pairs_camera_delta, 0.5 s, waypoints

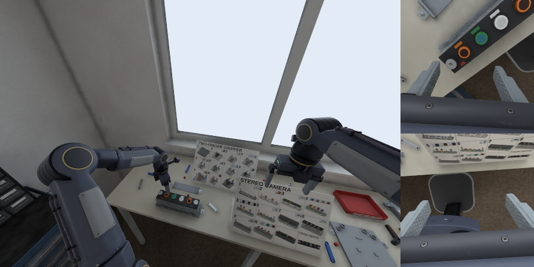R 292 181 455, 0 84 55, 97 13 -20, 110. L -194 286 743, 0 83 55, 49 48 -72, 78. Base. Camera 830, 0 -83 -55

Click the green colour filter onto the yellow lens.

done
